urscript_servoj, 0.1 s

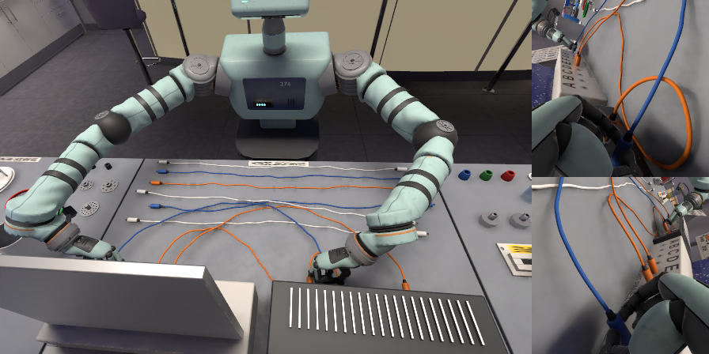R joints 76 61 -50 46 146 -94 -73, 652 -368 38, 31 1 -95, -1 100 0, 4, tips 15 27 91, 15 49 91, 5 37 56. L joints 81 53 -60 75 122 -63 -50, 652 142 37, 38 -1 -92, 1 100 -1, 2, tips 17 -28 90, 15 -49 92, 5 -38 52. Torso joints 177. Base. Camera 857 60 634, -65 -10 -75, -8 99 -6
servoj([1.3225, 1.0712, -0.8736, 0.8075, 2.5411, -1.6344, -1.2670]) # right
rq_move(244) # right
set_thumb([0.015, 0.027, 0.091]) # right
set_index([0.015, 0.049, 0.091]) # right
set_middle([0.005, 0.037, 0.056]) # right
servoj([1.4098, 0.9281, -1.0460, 1.3109, 2.1215, -1.1051, -0.8807]) # left
rq_move(248) # left
set_thumb([0.017, -0.028, 0.090]) # left
set_index([0.015, -0.049, 0.092]) # left
set_middle([0.005, -0.038, 0.052]) # left
set_torso([0.177])
set_base([0.000, 0.000, 0.0000])

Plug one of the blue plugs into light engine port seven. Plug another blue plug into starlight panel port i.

servoj([1.3247, 1.0675, -0.8745, 0.8012, 2.5407, -1.6364, -1.2680]) # right
rq_move(255) # right
set_thumb([0.015, 0.030, 0.090]) # right
set_index([0.016, 0.045, 0.090]) # right
servoj([1.4107, 0.9223, -1.0438, 1.2921, 2.1260, -1.1102, -0.8902]) # left
rq_move(255) # left
set_thumb([0.017, -0.042, 0.083]) # left
set_index([0.018, -0.034, 0.082]) # left
set_base([0.000, 0.000, 0.0001])
